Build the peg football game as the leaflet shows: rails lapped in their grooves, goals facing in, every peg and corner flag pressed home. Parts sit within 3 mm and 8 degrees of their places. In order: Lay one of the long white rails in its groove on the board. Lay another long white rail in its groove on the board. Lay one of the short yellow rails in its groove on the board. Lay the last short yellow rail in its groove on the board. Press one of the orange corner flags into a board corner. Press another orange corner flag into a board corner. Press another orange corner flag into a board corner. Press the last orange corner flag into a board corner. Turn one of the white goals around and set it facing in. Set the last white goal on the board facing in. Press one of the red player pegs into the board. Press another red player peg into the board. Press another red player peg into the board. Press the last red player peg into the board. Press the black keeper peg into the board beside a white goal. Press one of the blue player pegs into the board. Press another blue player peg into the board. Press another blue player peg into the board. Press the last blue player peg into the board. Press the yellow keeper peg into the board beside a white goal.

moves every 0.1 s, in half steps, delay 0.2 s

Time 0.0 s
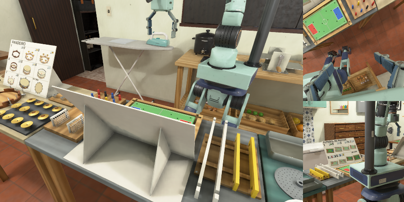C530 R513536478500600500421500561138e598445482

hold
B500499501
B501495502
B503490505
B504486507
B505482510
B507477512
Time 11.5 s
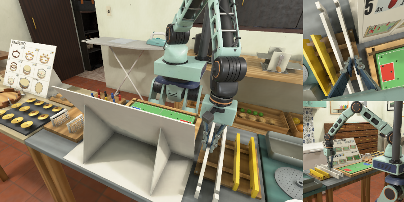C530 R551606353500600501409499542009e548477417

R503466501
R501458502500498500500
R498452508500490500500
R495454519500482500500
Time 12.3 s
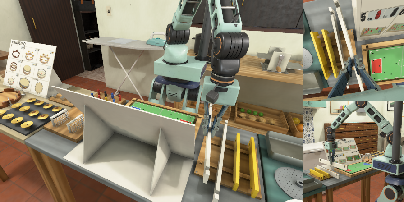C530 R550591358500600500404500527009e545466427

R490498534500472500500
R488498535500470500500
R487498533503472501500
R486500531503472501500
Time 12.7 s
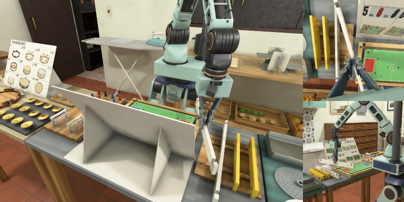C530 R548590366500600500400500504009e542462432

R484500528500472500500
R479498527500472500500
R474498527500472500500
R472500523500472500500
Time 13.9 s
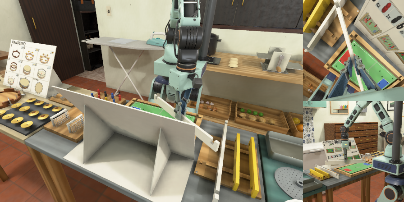C530 R527591380500600500418500443009e528457439

R457504514500472500500
R458504511500472500500
R458502511500472500500e482500506
R455502510500470500500
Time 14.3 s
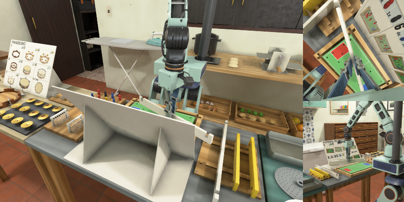C530 R518592383500600500432500427009e523457441

R450506506498472501500
R443510499500474500500
R444510487500478500500
R446512476500484500500
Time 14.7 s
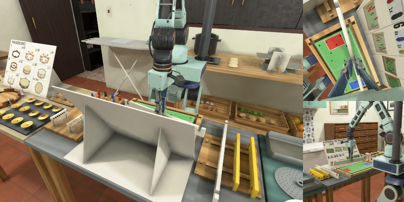C530 R507593384500600500449500414009e517458441

R456516477499488503500
R468522484499492503500
R481524491
R494526497
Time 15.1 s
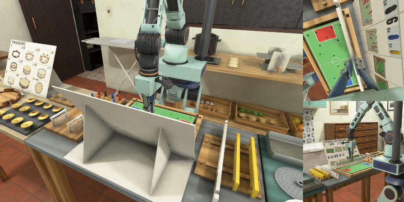C530 R497597379500600500458500409009e511463437

R499518498
R502510499
hold
hold
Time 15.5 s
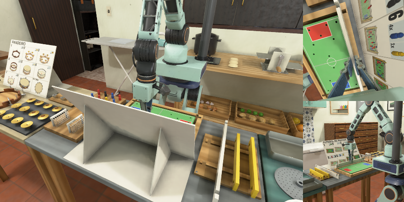C530 R496601379499600500458500409009e510465434

R500500500
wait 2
R501500502
R503502501
hold
R502502499
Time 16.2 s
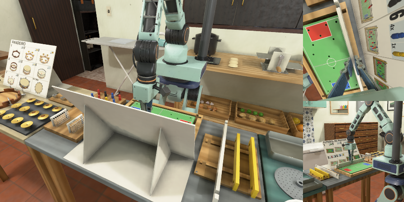C530 R496602379499600500458500409009e510465434

R503502501
R503504501
hold
R500504500
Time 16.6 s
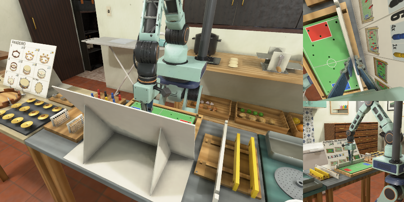C530 R497602379499600500458500409009e510465433

hold
R499502498
R500502500
hold
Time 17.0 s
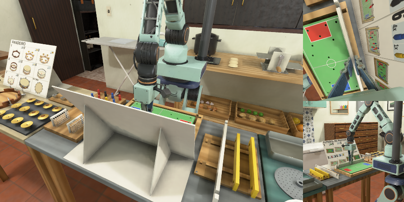C530 R497603378499600500458500409009e510466433

R501502502
hold
R498502501
R498504501
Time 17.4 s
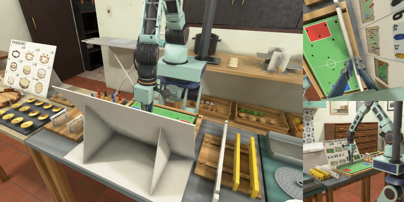C530 R497603379499600500458500409009e510466433

R500504500
R500502500
R498502501499500498500
R498502501
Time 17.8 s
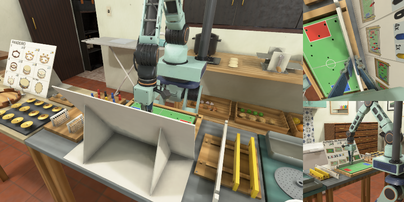C530 R497604379499600500458500409009e509466432

R500504500
R499504498
R499504498
R502502499
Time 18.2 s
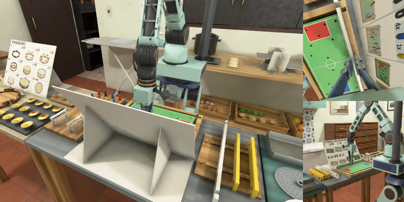C530 R497605379500600500458500409009e509467432

R502502499
R500502500
hold
R501502502
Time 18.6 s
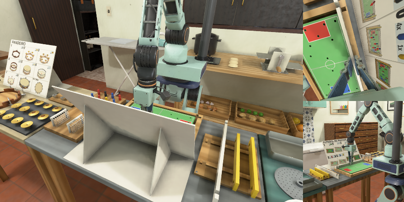C530 R497605379500600500458500409009e509467432

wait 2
R500504500
R500506500
R500508500
hold
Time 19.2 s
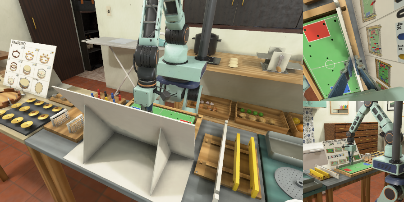C530 R497605379500600500458499409009e509467432

R500510500
hold
R500512500
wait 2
R500506500
R500504500502500499517
R500502500
R500502500500500500500
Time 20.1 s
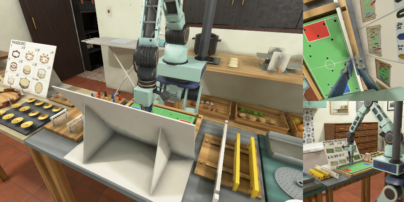C530 R497605379500600500458500409012e509467432

R499502498
hold
hold
R500494500
R500486500
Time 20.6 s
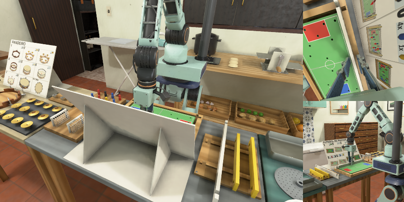C530 R497606379500600500458500409026e509467431

R502476499
R504466500
R511456496500508500500
R521454492500516500500
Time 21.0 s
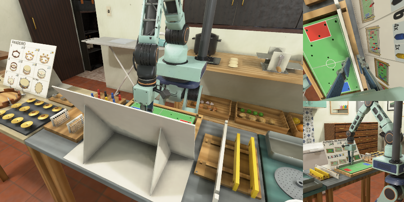C530 R497602378500600500458500409026e510465434

R539468487500524500500
R551482484500530500500
R553492480500534500500
R551496479502536499500
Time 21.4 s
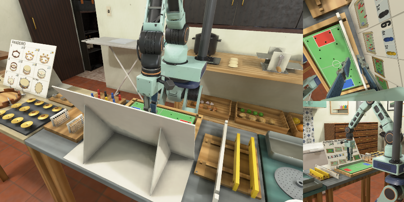C530 R503594377500600500446500416026e516461437

R551498479502534499500
R553498480500534500500
R555496479500536500500
R555496479500534500500
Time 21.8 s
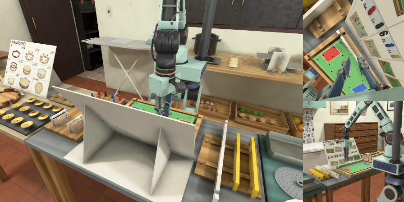C530 R515593372500600500426500433026e523462434

R553496480500534500500
R553496483500534500500
R550500478500534500500
R551504472499534498500
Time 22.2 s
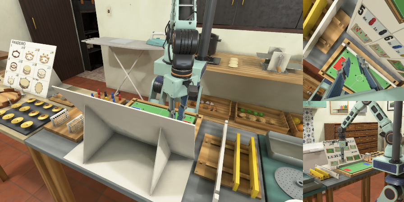C530 R527592368500600500411500455026e530462432

R551502472500536500500
R549498473498534501500
R549498473498534501500
R547498473500534500500
